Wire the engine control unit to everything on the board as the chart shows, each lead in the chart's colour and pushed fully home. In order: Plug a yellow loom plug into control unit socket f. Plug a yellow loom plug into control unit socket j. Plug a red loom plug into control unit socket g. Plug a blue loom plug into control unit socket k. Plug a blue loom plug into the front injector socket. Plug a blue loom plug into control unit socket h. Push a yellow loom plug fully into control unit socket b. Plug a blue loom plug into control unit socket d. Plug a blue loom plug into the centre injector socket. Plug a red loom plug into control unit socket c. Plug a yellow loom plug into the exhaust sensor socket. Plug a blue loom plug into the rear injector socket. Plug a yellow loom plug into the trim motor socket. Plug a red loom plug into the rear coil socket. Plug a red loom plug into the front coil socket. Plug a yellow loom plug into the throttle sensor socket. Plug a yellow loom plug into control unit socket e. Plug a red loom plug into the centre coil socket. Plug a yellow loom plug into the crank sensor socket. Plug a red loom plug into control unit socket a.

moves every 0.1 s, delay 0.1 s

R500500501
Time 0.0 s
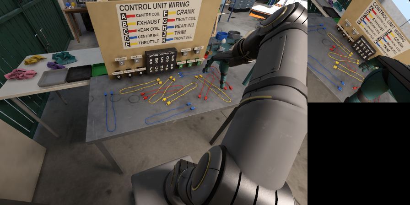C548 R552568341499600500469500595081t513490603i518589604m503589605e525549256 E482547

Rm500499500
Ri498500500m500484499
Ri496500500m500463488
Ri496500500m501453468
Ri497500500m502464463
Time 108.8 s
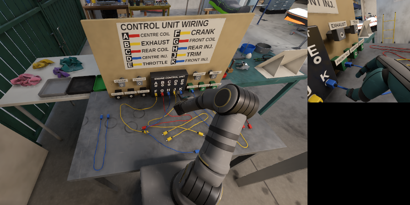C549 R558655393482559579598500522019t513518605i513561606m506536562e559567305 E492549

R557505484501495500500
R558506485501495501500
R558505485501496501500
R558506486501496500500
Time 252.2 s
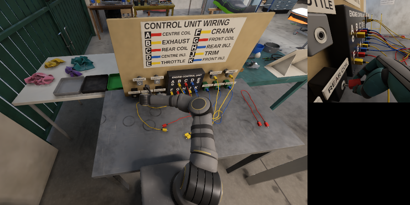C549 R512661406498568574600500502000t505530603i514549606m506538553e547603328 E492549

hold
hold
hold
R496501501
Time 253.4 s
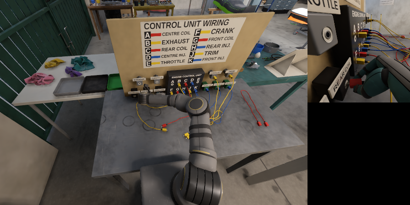C549 R511661407499568574600500501000t504532603i514550606m506538553e545603329 E492549

hold
hold
hold
R494500504t506523490
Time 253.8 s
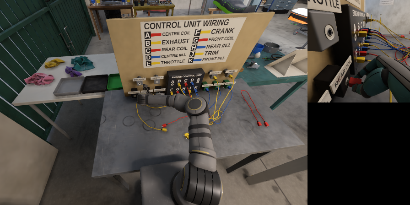C549 R510661407499568574600500501001t507531603i513551606m506538553e544604329 E492549

R493499506
R492499507t505522490
R493500508
R493501509t504521491i505471486
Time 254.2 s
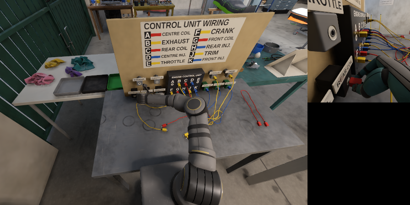C549 R509661407500568574600500501001t507532603i513552606m506538553e543604330 E492549

R494501508
R494501507t504520492
R495501507
R496501507t505518493
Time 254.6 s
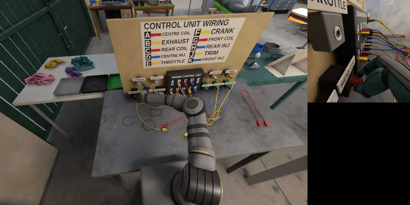C549 R508661409500568573600500501000t506533603i513553606m506538553e542604330 E492549

hold
Rt510520492i505471487
hold
hold
R496502501
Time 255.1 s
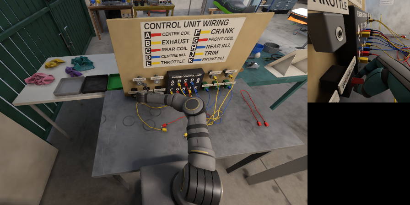C549 R508661410499568574600500501000t505533603i512553606m506538553e541604330 E492549

R497502497t507515494i504477491
R497502497t502505498i501492498
Rt499500500i499500500
Rt497499500i497501500
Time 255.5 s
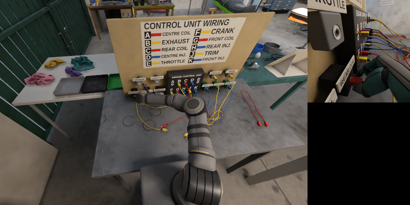C549 R508661408499567574600500501001t507533603i514556607m506538553e542604329 E492549

Rt498497500i499500499
Rt499497500i499500499
Rt501493500i499502498m500500501
Rt504488501i500506498m500499505
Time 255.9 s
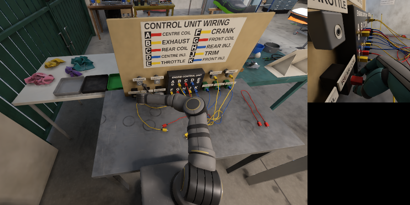C549 R508661408499568574600500502005t505530603i512559607m506538553e543604329 E492549

Rt506489501m500498506
Rt506492501i501503499m500499506
Rt504496501i500499500m500500505
hold
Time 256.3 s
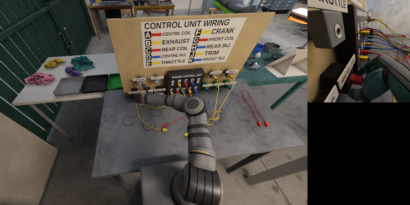C549 R508661408498568574600500502018t511519604i513564605m506536559e543604329 E492549

Ri500498501
Rm500500501
Rt501500500
Ri500499500
R501498498e502501500
R502491491501500500500e509497498
R504484483502499500500
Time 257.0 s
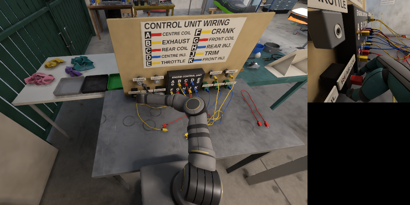C549 R508661407498568574600500502019t513518605i513561606m506536562e544604329 E492549

R507476474502492500500
R511474468501485501500
R513479471501478501500
R513487478501474500500
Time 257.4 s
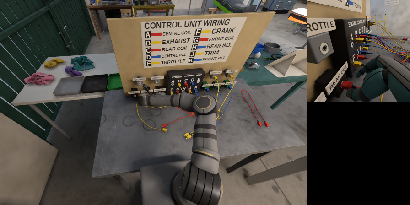C549 R510653399492566575599500511019t513518605i513561606m506536562e553597326 E492549

R512494487501471500500e546481469
R511496492501470501500e545486466
R512496494501470501500e541488464
R513495494501470501500e537489461
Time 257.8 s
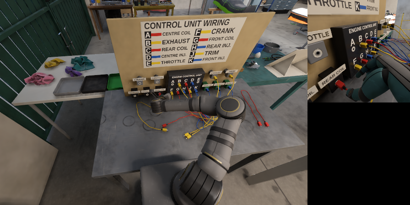C549 R513650393466565568590500544019t513518605i513561606m506536562e569589315 E492549

R514494493501469501500e534491459
R515494492501469501500e531493458
R515494488501469502500e527495458
R515495483501470502500e522496460
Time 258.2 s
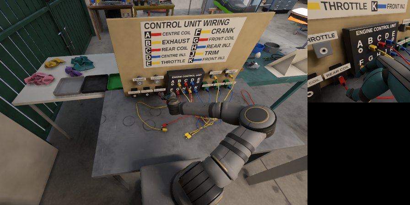C549 R517648390442563551567500574019t513518605i513561606m506536562e582585301 E492549

R514497476501470502500e519498461
R512499471500470502500e515499465
R511500469500469502500
R510500470500469502500
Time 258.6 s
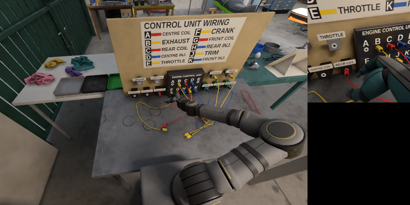C549 R521647381426562527535500594019t513518605i513561606m506536562e589584287 E492549

R510502474500469502500
R510503478500470502500
R510504481500470502500
R510506483499470502500
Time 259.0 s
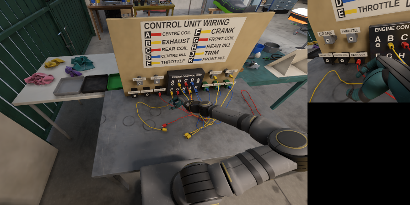C549 R524647370420560497497500600019t513518605i513561606m506536562e591585281 E492549

R509512483499470501500
R508521484499472501500
R503534488499479501500
R499544492499487502500
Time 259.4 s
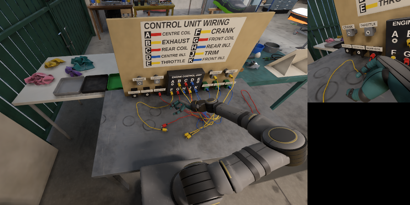C549 R528651362426559468460500592019t513518605i513561606m506536562e592590286 E492549

R497541496
R497532498499498501500
R498517499
hold
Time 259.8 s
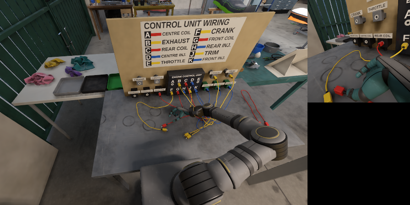C549 R528666359429557459450500587019t513518605i513561606m506536562e592600292 E492549

R500501500
hold
hold
R492503497500502500500
R484506493500503500500
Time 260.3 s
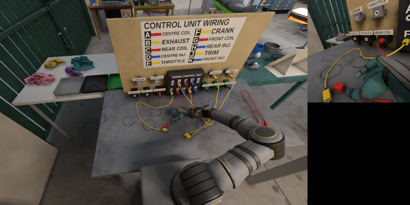C549 R527668359429557459450501587019t513518605i513561606m506536562e592601292 E492549

R476511488500503500500
R475514487500503500500t500501500i500498500
R479515489500503500500t500505499i500494499
R486513493t500501500i500499500
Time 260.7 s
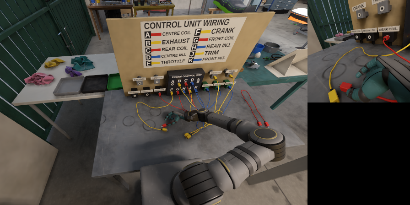C549 R519672355427557461453501589018t513518605i513560605m506536562e593603292 E492549

R493508497
Ri500501500
hold
Rt500502500i500497500
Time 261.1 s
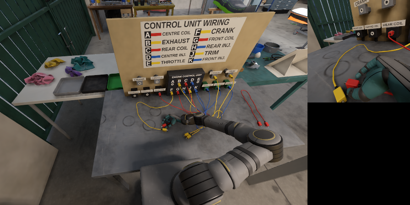C549 R516674354427557462455500589016t513520605i513559605m506536562e593605292 E492549

Rt500505500i500496500
Ri500496500
Rt499505500i500495500
Rt499504500i500495500
Rt499504500i500495500
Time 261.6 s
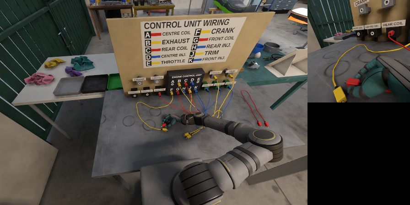C549 R516675353427557462455500589009t513524605i513555605m506536562e593605292 E492549

Rt499505500i500495500
Rt499505500
R499499500t500506498i501493498
R497491499t501515494i503485494m500500498
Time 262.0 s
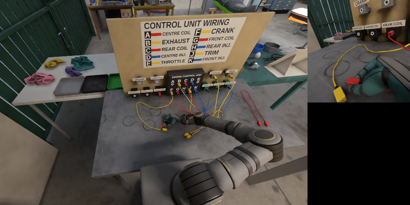C549 R516674354427557462455500589005t513527605i513552606m506536562e593605292 E492549

R491480499500501500500t502522490i504478489m500500497
R478470501500503500500t501515494i502486494
R463467502500505500500t501511496i501489496m500500497
R450472504500506500500t501512496i501488496m500500497
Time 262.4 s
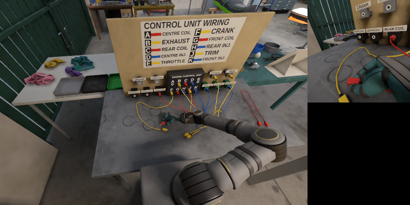C549 R511667354426557464457500590003t513528604i513550605m506537559e592598292 E492549

R443479505500506501500t502515495i503485495
R440485505500507501500t502518494i503483493m500500497
R439488505500508501500t502520492i503480491
R438491506500510500500t503523490i503478489m500500498
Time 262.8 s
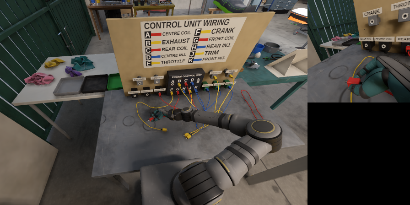C549 R494660355424557469463501593003t513528604i514550605m506537556e589596298 E492549

R438493507500511500500t504525489i504476488m500500498
R438495507500513500500
R439495507500515500500m500501498
R442496508500519500500
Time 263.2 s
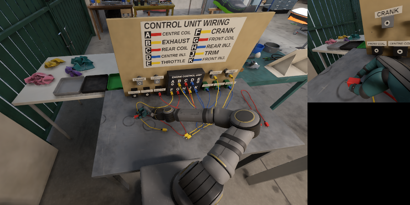C549 R471657358420557479475501597002t513528604i514549605m506537554e579599310 E492549

R449496509501522500500
R464497510501525500500
R479497512501526500500
R495498512500527500500
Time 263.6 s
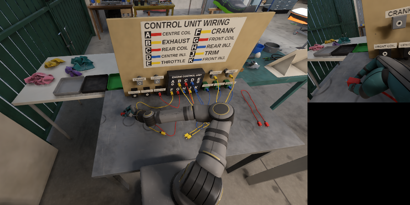C549 R451656362418557503504501600003t514528604i513549605m506538553e562605324 E492549

R505498513500527500500e479512510
R512498513500527500500e483513507
R514498513500526500500
R514499513500526500500
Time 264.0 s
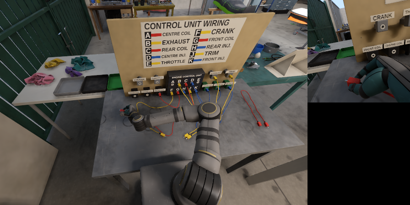C549 R453654367423557530537501593003t514528604i513549605m506538553e555609327 E492549

R513499513501526500500
R513501514501527500500
R512503514500527500500
R512505515500527500500
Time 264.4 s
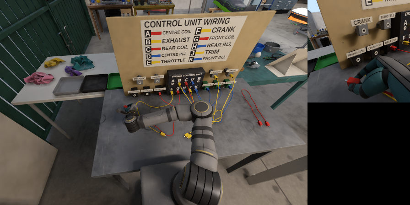C549 R457653372434556550561501579003t514528604i513549605m506538553e549609329 E492549

R511506515500526499500
R511506515500526499500e471517502
R510506515500526500500t502522491i504480491e469515501
R511507516500526500500t501514495i502487495e469515499
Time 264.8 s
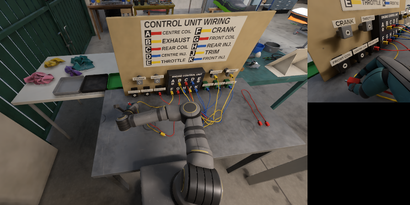C549 R462655378455557569584501555003t514528604i513549605m506538553e538614330 E492549

R510507519500526500500t501512496i502489496
R508507526500523500500t501511496i502490496
R505510532500519500500
R502508531500512500500t500512496i502487495
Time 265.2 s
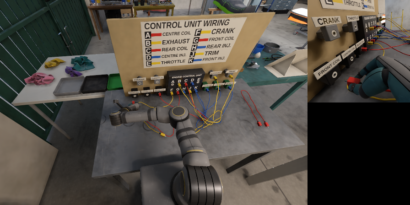C549 R466660387481557580598501522004t514528604i513550605m506538553e524620329 E492549

R500505526500506500500t501515495i503485494
R500502515t501517494i503482493
R500501507t502520492i503480491
Rt502518493i502482492
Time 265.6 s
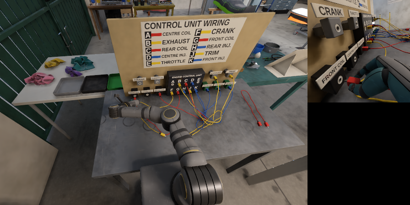C549 R467662395489557581599501514003t514528604i515550605m506538553e519621328 E492549

Rt501510497i500489496
R501499500i499489496
hold
hold
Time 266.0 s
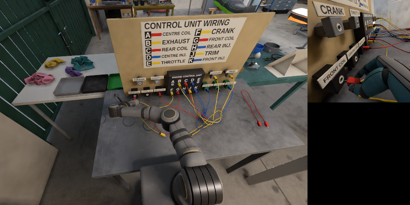C549 R466662396488557581599501514004t513528604i514550605m506538553e519621328 E492549

hold
R501499500
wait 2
R501498503496500499500t502510497i501491497
R501497506493501499500t502509497i501492497
R500498508493501499500t502508498i501492498
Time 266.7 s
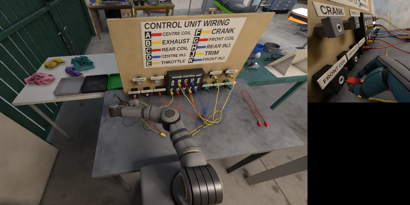C549 R466662396488559580599500514004t514528604i513550605m506538552e518620328 E492549

R500499508i501493498
R500499507t501507498
R501498506
hold
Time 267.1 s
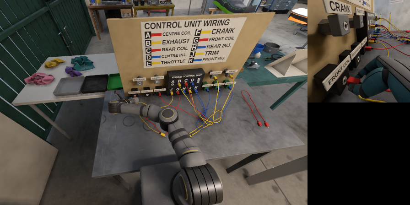C549 R466662399490563577599500513004t514528604i513551605m506538552e516620327 E492549

hold
Rt502509498i502491497
Rt502511497i502489496
Rt502512496i502488495
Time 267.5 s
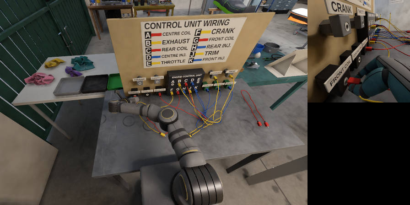C549 R466661399490563577599500513004t514528604i513551605m506538552e516620327 E492549

R500500502t502516494i502484494
R499500504t503522491i504479491
R498500505i504478490
R498500507t504522491
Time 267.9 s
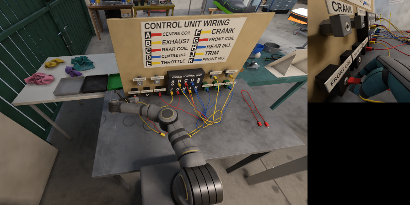C549 R466661400490563577599500513003t513529604i513550605m506538552e515620327 E492549

R498500508
R498500509
R498500509
R499500508
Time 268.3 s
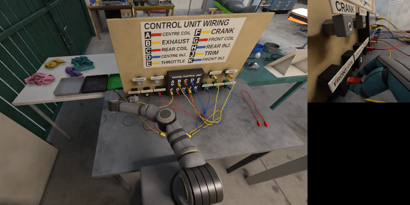C549 R465661401490563577599500513002t513529604i514551605m506538552e513620327 E492549

R500500507
hold
hold
R501500501
R501500497t505516494i503482493
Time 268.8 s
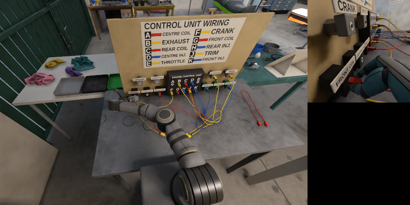C549 R465662402490563577599500513002t512529604i514551605m506538552e513620327 E492549

R501499497t501506498i500494498
Rt498500500i499501500
Rt498499500i499501500
Rt499499500i500502500
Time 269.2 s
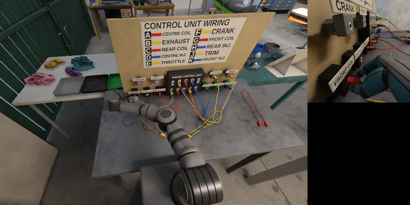C549 R466662401490563577599500513004t513528604i514552605m506538552e514620327 E492549

Rt499498500i500502500
Rt500494500i500505500m500500502
Rt500491500i499508500m500499505
Ri499506500m500498506
R501500500m500499506
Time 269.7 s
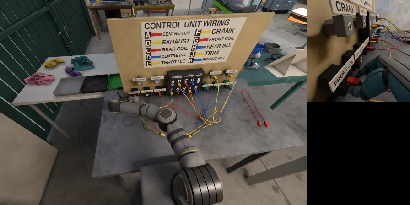C549 R466661401489563577599500513013t512522604i513558606m506537554e514620327 E492549

Rm500500505
hold
hold
hold
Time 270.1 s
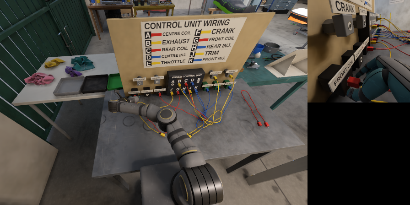C549 R466662401489563577599500513018t512518604i513561606m506536561e514620327 E492549

R502492492
R504483483500499500500m499500501
R513476473501494500500e539491509
R524475468501489500500
R533480471501484501500
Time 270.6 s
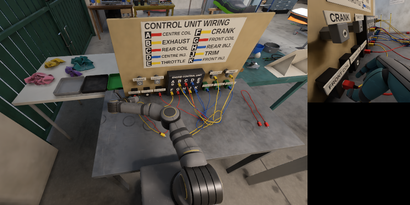C549 R468656394486562577598500518018t512518604i513561606m505536562e526617330 E492549

R537488478500481501500
R537495486500479500500
R536496491500478500500
R534497496500478500500e564489480
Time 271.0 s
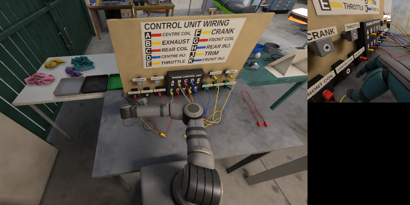C549 R480652386467561572591501541018t512518604i513561606m505536562e551612328 E492549

R533497498500478500500e562491474
R533497500500478500500e559491468
R535497501500478501500e556490462
R539497501500478501500e554489455
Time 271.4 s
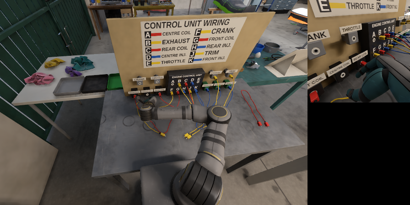C549 R490650385451561562579500562018t512518604i513561606m505536562e568609321 E492549

R543496501500478501500e550489449
R547496499501478501500
R549497496501478501500
R548498490500478501500
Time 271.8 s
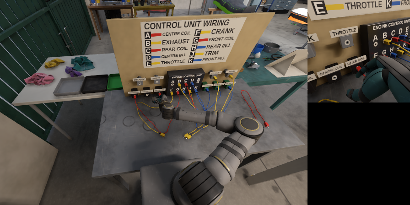C549 R504649385435560546559501581018t512518604i513561606m505536562e587605303 E492549

R546499483500478500500
R543499473500478501500
R541500466500478501500
R538501461500478501500
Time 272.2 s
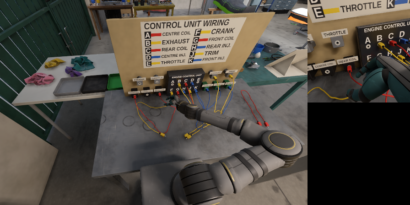C549 R522649376423560525531500595018t512518604i513561606m505536562e595591279 E492549

R537502461500478501500
R536505464499478501500
R535508468499478501500
R534511472499478501500
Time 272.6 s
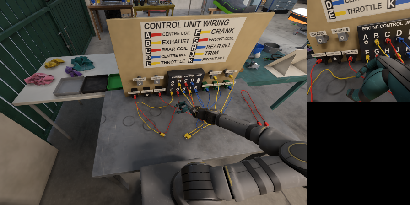C549 R534650363419559506507500600018t512518604i513561606m505536562e593583271 E492549

R533512475500478501500
R533513478499478500500
R532513479499477500500
R533514481499477500500
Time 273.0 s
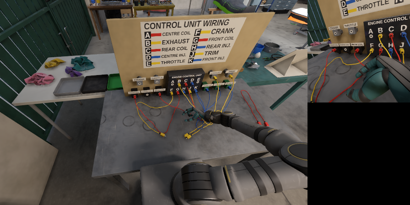C549 R548654351421558481477500597018t512518604i513561606m505536562e593584272 E492549

R533515483499478500500
R531518484499479500500
R525522486499481500500
R514525490499487500500
